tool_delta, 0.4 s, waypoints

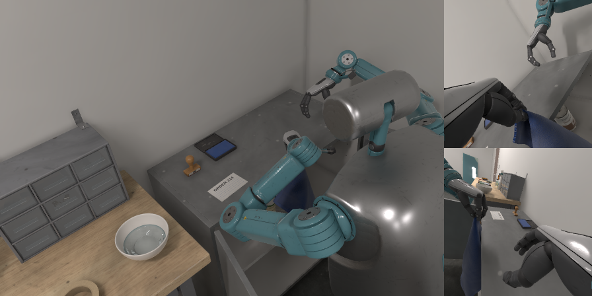R 258 822 1214, -8 91 -42, -100 -7 4, 48, tips 15 15 124, 21 78 126, 4 79 125. L 144 842 1025, 2 92 38, 27 36 -89, 0, tips 15 -39 125, 21 -50 126, 4 -47 125. Camera 1735, -7 61 79, 99 12 0

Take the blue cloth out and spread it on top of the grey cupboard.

R478525481478507523501t500499501i500500500m500500500 L463377411537482490500t505457475i496530483m501513492
